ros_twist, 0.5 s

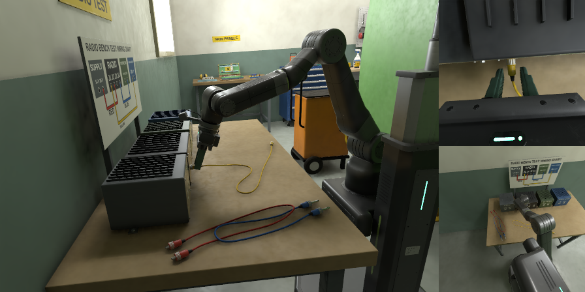R -14 652 63, 0 34 -94, 100 0 0, 28. Base. Camera -857 632 414, 94 -6 -33, -9 -99 -6

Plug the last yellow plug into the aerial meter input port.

twist: {linear: {x: 0.024, y: -0.071, z: 0.098}, angular: {x: 0.01, y: 0.00, z: -0.15}}
gripper: {position: 0.028}
cmd_vel: {linear: {x: 0.000, y: 0.000}, angular: {z: 0.000}}
